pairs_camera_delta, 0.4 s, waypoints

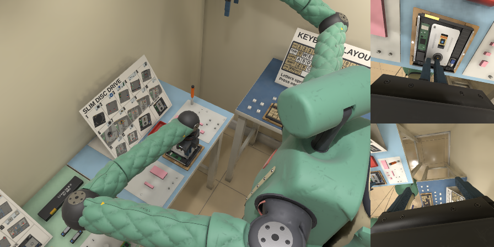R 211 -530 1395, 0 63 78, 44 -70 57, 110. L 12 124 1355, 0 63 78, 54 -65 53, 9. Camera 1978, 0 -63 -78

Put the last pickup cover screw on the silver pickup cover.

R: position x=+0 y=+0 z=+1 | L: position x=+41 y=-119 z=+93 grip=+1
